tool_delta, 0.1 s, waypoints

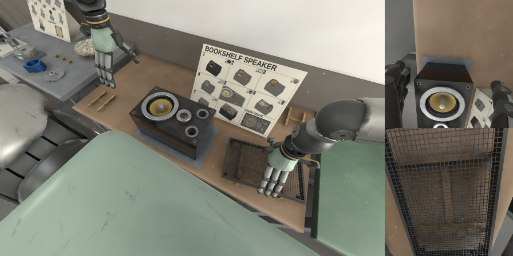R 281 522 155, 1 100 1, -31 1 -95, 126, tips 0 -102 125, 23 100 130, 0 103 129, -23 102 129. L -259 326 452, 0 100 -1, 47 1 88, 126, tips 0 76 145, 23 -74 147, 0 -74 147, -23 -74 146. Base. Camera 589, 0 85 52, 100 0 0

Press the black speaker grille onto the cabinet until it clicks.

R499498507t500500499i500501498m500499500r500500500 L500500500t500500500i500499500m500500500r500500500 B500500500
